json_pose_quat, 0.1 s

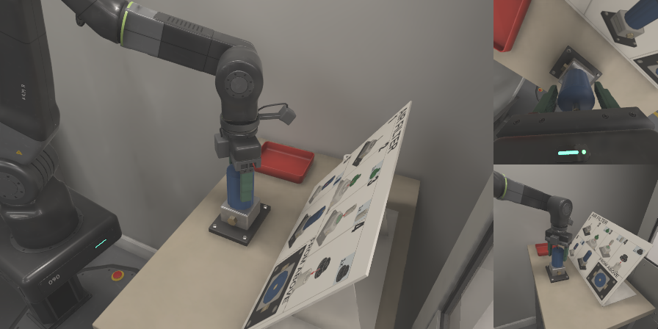R 499 208 986, 0 0 -100, 77 -64 0, 69. Camera 815 -247 1443, -44 67 -60, 83 55 0
{"arm": {"position": [0.499, 0.208, 0.986], "rotation": [0.001, 0.906, 0.424, -0.001], "gripper": 0.069}}

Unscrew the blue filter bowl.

{"arm": {"position": [0.499, 0.208, 0.985], "gripper": 0.029}}
